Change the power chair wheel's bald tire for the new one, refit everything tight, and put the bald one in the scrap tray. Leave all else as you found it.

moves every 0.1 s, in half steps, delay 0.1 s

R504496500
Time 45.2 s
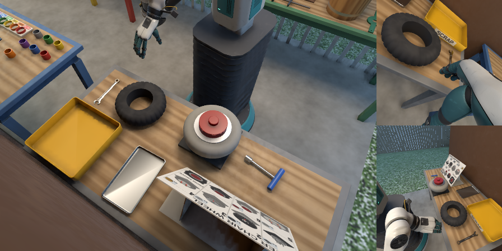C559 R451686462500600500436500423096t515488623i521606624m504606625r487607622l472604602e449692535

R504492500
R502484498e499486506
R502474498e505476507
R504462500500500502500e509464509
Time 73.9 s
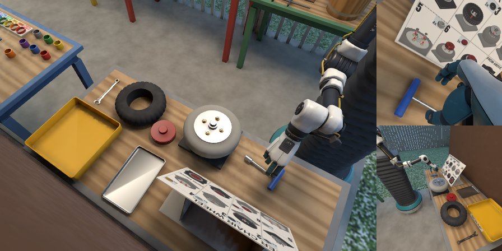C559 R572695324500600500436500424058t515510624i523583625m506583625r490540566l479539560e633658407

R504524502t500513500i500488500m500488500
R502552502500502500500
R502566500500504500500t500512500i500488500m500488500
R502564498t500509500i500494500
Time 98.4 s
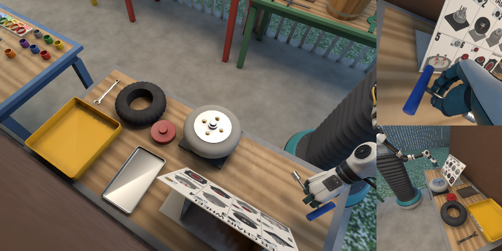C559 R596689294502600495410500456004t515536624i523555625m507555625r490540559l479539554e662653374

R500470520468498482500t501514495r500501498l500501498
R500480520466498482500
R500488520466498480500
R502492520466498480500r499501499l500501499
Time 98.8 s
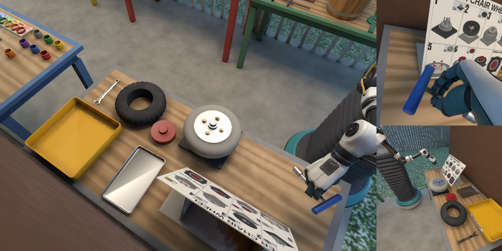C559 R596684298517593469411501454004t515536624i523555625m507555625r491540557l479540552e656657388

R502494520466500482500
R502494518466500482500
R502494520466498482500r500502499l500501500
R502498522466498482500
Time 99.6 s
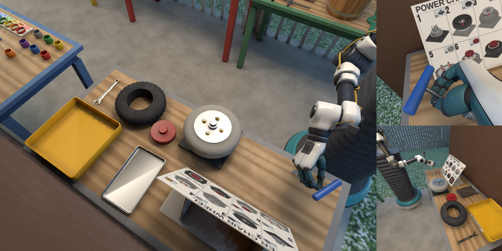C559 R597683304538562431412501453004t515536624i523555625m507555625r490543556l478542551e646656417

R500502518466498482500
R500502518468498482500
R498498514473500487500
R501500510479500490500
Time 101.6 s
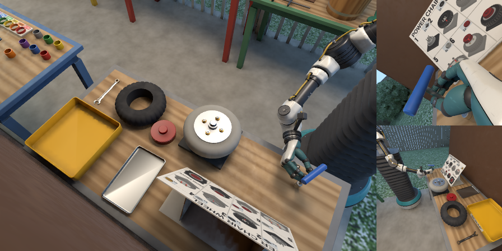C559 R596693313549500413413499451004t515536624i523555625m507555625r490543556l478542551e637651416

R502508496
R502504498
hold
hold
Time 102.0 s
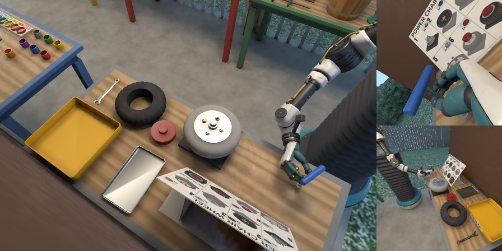C559 R596695312549498413413498451004t515536624i523555625m507555625r490543556l478542551e637651413

Rt501511497i499495498m499494497
Rt500504499i500498499m500498499
Rt500499500i500501500m500501500
Rt500497500i500503500m500503500
Rt500495500i500505500m500505500
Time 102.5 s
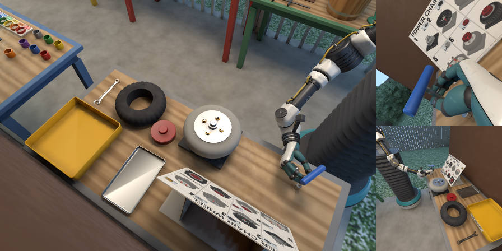C559 R596695313549498413413498451006t515534625i524556625m507556626r490543556l478542551e637651413

R504498500t500483500i500517500m500515499r500500503l500499501
Rt500481500i500521500m500522500r500499504l501498505
Rm500518500r500498507l500499504
Ri500509500l500499503
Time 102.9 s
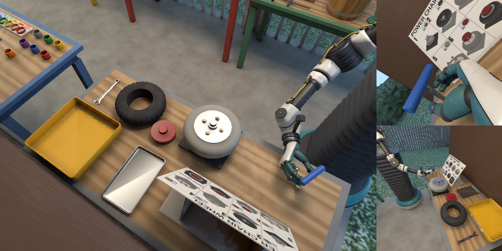C559 R596695313549498413413498451040t515518625i524574625m506574625r490542559l478540554e637651413

Rr500500503l500500502
Rr500500502
Rr500500502l501500502
hold
Rr500500502l500500502
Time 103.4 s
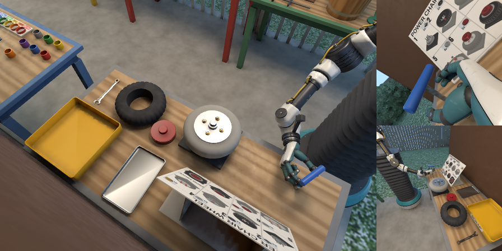C559 R596695313549498413413498451050t514514624i524579625m507580625r490541565l479540558e637651413

R500496502r500499501
R495496509
R490498519l501500501
R487500527
R484498532500498502500
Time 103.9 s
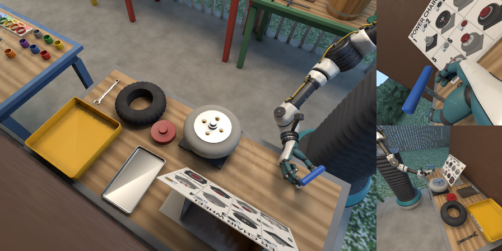C559 R594695315549498413413498451050t514514624i524579625m507580625r490540566l479540559e636650414

R480488534501488510500
R478474532504478521500l500499500
R482456520506466533500
R491446509508460541500
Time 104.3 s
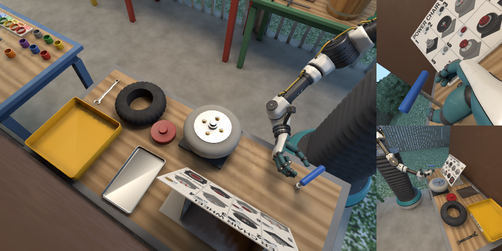C559 R590691323562508422423488438050t514514624i524579625m507580625r490540566l479539559e629645414

R496442502507456543500
R498442500509456543500
R502448496509456545500
R507456493507456545500
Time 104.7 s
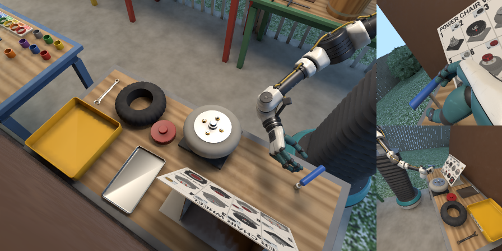C559 R589682324575531442449473418050t515514624i524579625m507580625r490540566l479539559e622637410

R511464487507454543500
R516472484509454543500
R520480480509456543500
R525482479507456545500
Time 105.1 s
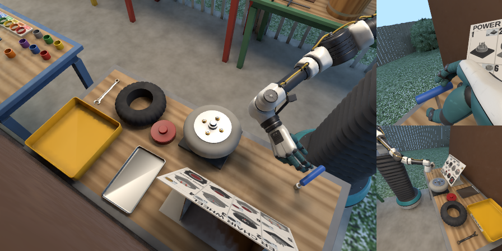C559 R592677322574562475494469405050t515514624i524579625m507580625r490540566l479539559e619632399

R525484479507456545500
R526486481509456545500
R526486481509456543500
R526486481507456543500
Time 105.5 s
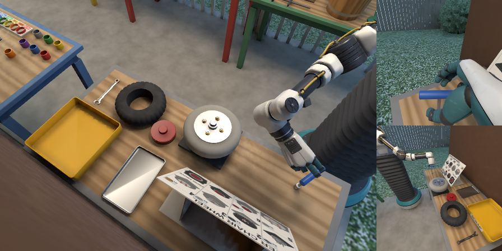C559 R595676319556583498530477407050t515514624i524579625m507580625r490540566l479539559e621631388

R526486479507456543500
R526486481508460541500
R519488488505474527500
hold
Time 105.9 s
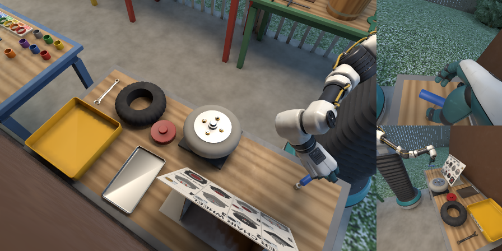C559 R599674315527595515561495421050t515514624i524579625m507580625r490540566l479539559e627633379

hold
R502498502
hold
Rt500498501i500504501m500501501r500500501
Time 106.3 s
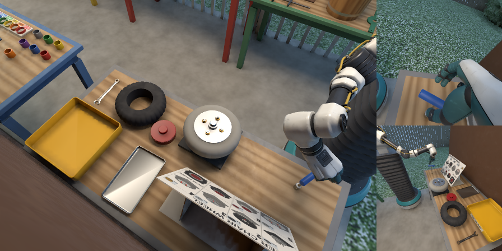C559 R599674315526595516562496421050t515514624i524579625m507580625r490540566l479539559e627632378

Rt500490501i499513501m499508501r500499514l501499504
Rt500481500i498518501m498518501r498511539l501501527
Rt501478498i498521498m498523500r497540554l497525547
Rt501483498m498519499r496564541l491559540
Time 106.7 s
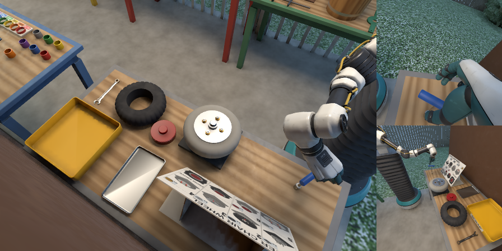C559 R599674315526595516562496421077t514501625i522595627m505592627r489541592l481536575e627633378

Ri499507498r499550519l491561518
Rr501527501l496538499
Rr501513498l500515495
R504500502t499505501i500495501m500495500r500499498l501490503
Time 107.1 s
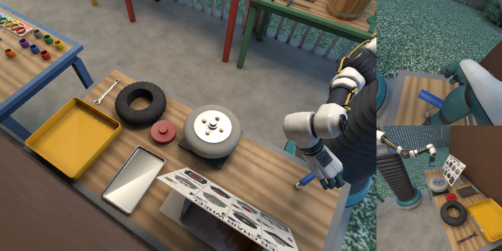C559 R599674315526595516562496421096t515488623i521605624m504606626r488599623l471598605e627633378

R501524506502500502500t500516501i500488501m500488500r500491499l501486504
R499550508t500516501i500486501r500490499l501494503
R502558504t500513500i500489500m500489500r500489500l500492501
R504554502t500512500i500489500m500489500r500488500l500494500
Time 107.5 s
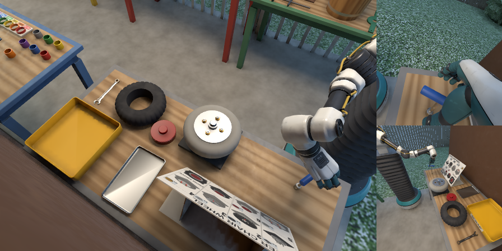C559 R599682316526595517562497421075t515503624i521592626m504595626r488593621l472590609e628633377

R506550503t500506500i500490500m500488500r500488500l500494500
R504546504t500506500i500491500m500489500r500495500l500498500
R500546502t500504500i500496500m500495500r500497500
R498544500m500499500
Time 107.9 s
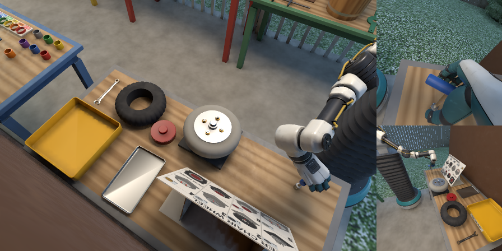C559 R599694316526595517562497421054t515511624i521581626m504582626r488582622l472582609e629630372

R502526500i500499500m500498500
Rt500507499i500495499m500496499
Rt500501500i500499500m500498500
Rt500499500
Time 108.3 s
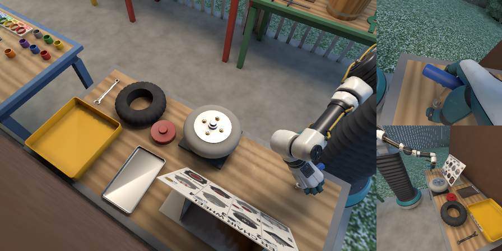C559 R598699316525595517562497421045t515517624i521577625m504578625r488580622l472582609e628626368

Rm500501500
R506496503i500501500
hold
hold
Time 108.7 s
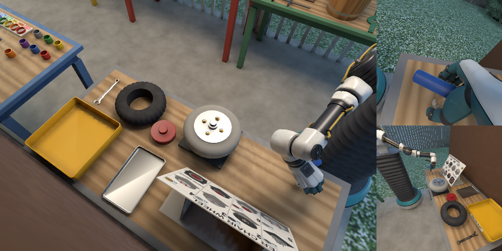C559 R598699316525595517562498421049t515514624i521579626m504579625r488580622l472582609e629626368

Rt500486500i500490500m500513500r499490500l500489501
Rt501485501i502491500m500515501r498490500l499487501
Rt501486501i502486498m500515501r499486497l499487500
Rt500488499i501486496m500515499r500486496l500487499
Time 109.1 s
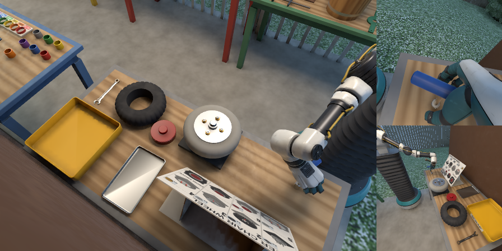C559 R598699316525595517562498421064t516502625i522571626m504591626r486572622l472571610e629626368

Rt499488498i500486496m500513499r501487496l502488498
Ri499487495r502487495l503488497
Ri498487494r502488494l504489496
Ri498488493r502488493l504489496
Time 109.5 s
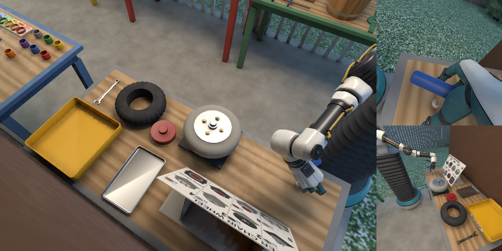C559 R598699316525595517562498421075t515488623i522552619m504606625r488553615l474555607e629626368

Ri498488493r501489493l504490495
Ri499489492r501489492l504490494
Ri499489492r501490492l504491494
Ri500490491r501491491l504491493
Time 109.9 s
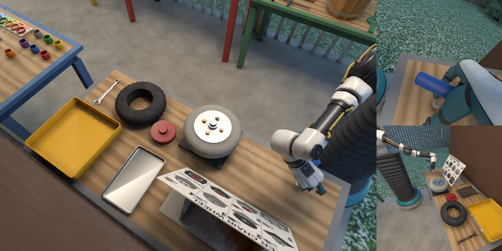C559 R598699316525595517562498421069t515488623i520539611m504606625r489541607l478543601e629626368

Ri499494493r501491491l504492493
Ri499497495r501492490l504492492
Ri499499496r501493490l504493492
Ri500499496r501494490l504494492
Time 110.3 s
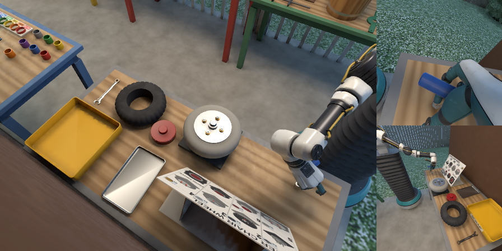C559 R598699316525595517562498421065t515488623i519531602m504606625r491530595l480533593e629626368

Ri500499496r501494489l504496493
Ri500499496r501496491l504497494
Ri500499496r500498493l503499495
R504496502i500499496r500500494l503500496
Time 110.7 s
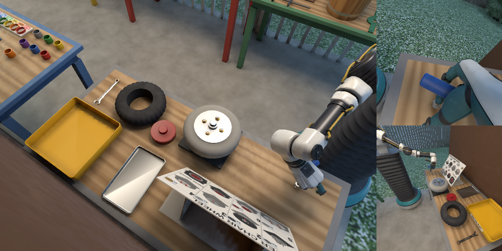C559 R598699316525595517562498421064t515488623i519530597m504606625r492524582l482527584e629626368

Ri500499496l503500496
R504496500i500500496r500501496l503500496
Ri500500496r499501496l502501496
Ri500500496r499501496l502501496
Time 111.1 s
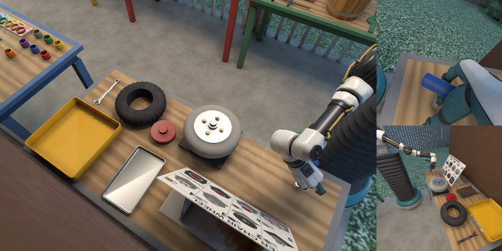C559 R598699315525595517562498421064t515488623i519529591m504606625r492525577l482526579e628624367

Ri500500496r499501496l502501496
Ri500500496r500502496l502501496
Ri500501496r500502496l502501496
Ri500501496r499502497l502501496
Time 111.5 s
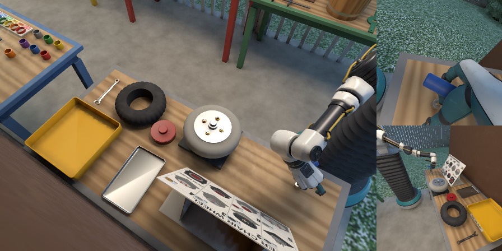C559 R598699316525595517562498421064t515488623i519529586m504606625r492526571l482528574e628624367

Ri500501496r499502497l502501496
Ri500501496r499502497l502501496
Ri500501496r499502497l502501496
Ri500501496r499502497l501501496
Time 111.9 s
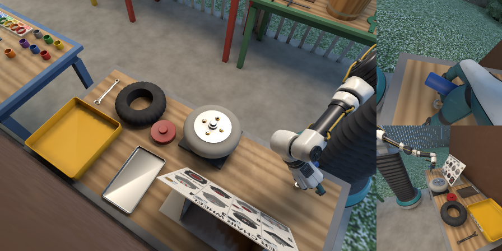C559 R598700316525595517562498421065t515488623i519531580m504606625r491529567l482529569e628624367

Ri500501496r499502497l501501496
Ri500501496r500503497l501501496
Ri500501496r500503497l501501496
Ri500502496l501502496
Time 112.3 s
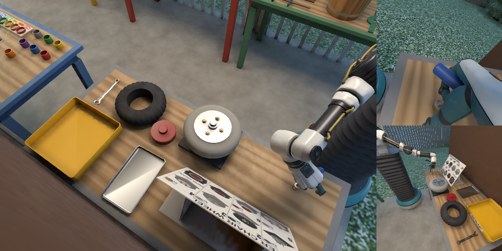C559 R598700316525595517562498421066t515488623i519532576m504606625r491532564l481530565e628624367

R504486502i501502497r499503497l501502496
R504474502i501502497l501502497
R506454505i501502497r498502497l500502497
R506426503i501502497r498503497l500502497
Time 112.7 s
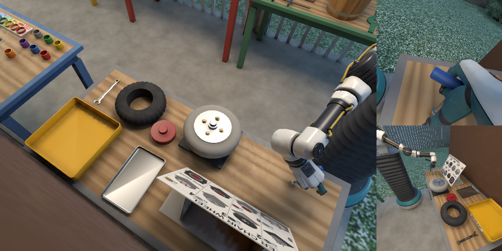C559 R598693316525595517562498421067t515488623i520535571m504606625r490534561l480532561e629630372

R506402501i500502496l501502496
R504392500i500502496r500503498l501502496
R502392500500502500500i499502496r501504498l501502495
R498396502500508500500i499502496r501504499l501502495
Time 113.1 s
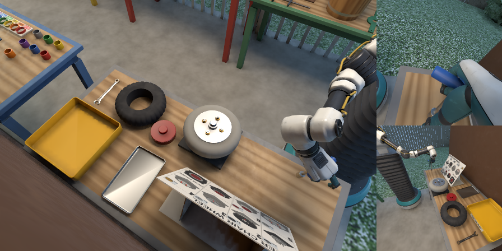C559 R598674316525595517561498421068t515488623i520537568m504606625r490536559l480534558e627633379

R496406504500516500500i499502496
R489436505500528498500
R483462506500536498500
R481480508500536498500i501502497r498503499l499503499
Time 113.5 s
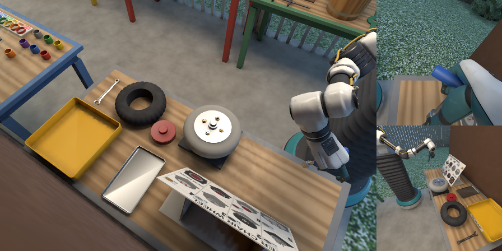C559 R596660316528595512545498411069t515488623i519539567m504606625r491536559l480535556e622632387

R481484510500536500500i502502497r497504499l498503500
R483490510500538500500r497504500l498503501
R483492510500538500500i502502497l499503500
R483494510500538502500i501503497r499504500l500503498
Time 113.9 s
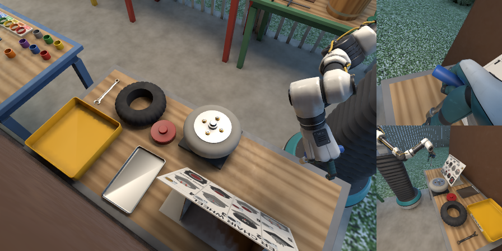C559 R591658318530595504519498402069t515488623i521539566m504606625r489537559l478536558e620633397

R485496508498538502500i500503497r500504499l502502496
R485498508498536500500
R483496510500536500500
R483496510500538500500i499503497r501500499l500502496
